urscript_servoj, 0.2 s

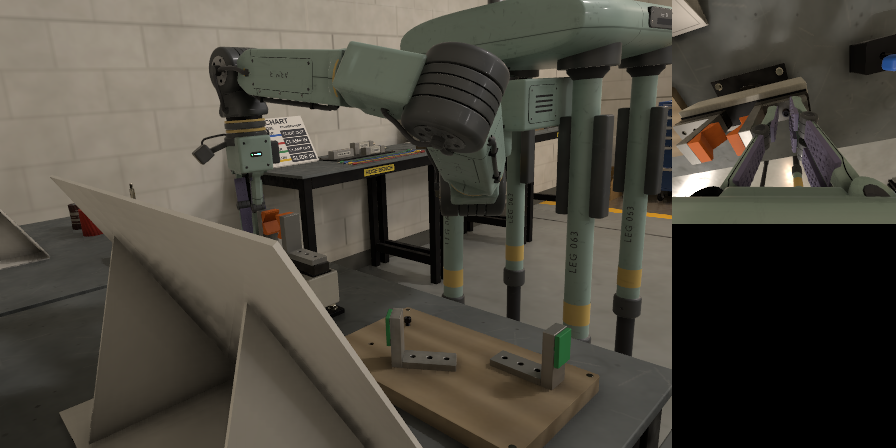R joints -39 113 69 116 60 98 -71, 572 -168 131, 0 0 -100, -20 -98 0, 14. Torso joints 590. Base. Camera 934 523 315, -59 -77 -24, -78 62 -7
servoj([-0.6829, 1.9729, 1.1971, 2.0220, 1.0435, 1.7034, -1.2458])
rq_move(225)
set_torso([0.590])
set_base([0.000, 0.000, 0.0000])

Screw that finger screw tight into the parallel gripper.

servoj([-0.6805, 1.9759, 1.1963, 2.0189, 1.0404, 1.7039, -1.7086])
set_torso([0.589])
